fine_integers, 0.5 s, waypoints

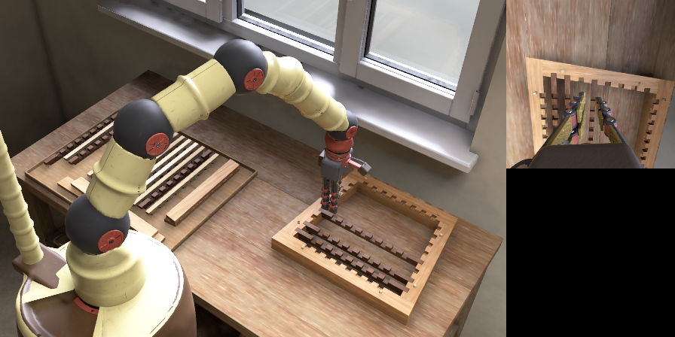R 649 -219 107, 0 -1 -100, 100 7 0, 20. Base. Camera -485 -761 1388, 59 43 -68, 58 -81 0
64876,-21877,10727,21348,22963,-70,2047,0,0,0

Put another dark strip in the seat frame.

61761,-1894,10847,16743,26596,-18,2048,7,-16,-3
